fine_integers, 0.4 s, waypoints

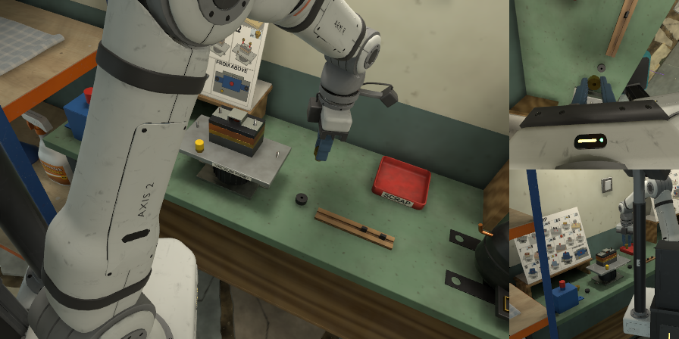R 420 337 148, -1 0 -100, -13 -99 0, 23. Base. Camera 206 -188 648, 11 68 -72, 99 -8 8
41990,33662,14774,31330,-2064,-110,2259,0,0,0

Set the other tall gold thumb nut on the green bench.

49086,30196,6344,30603,-7277,53,1759,11,2,1
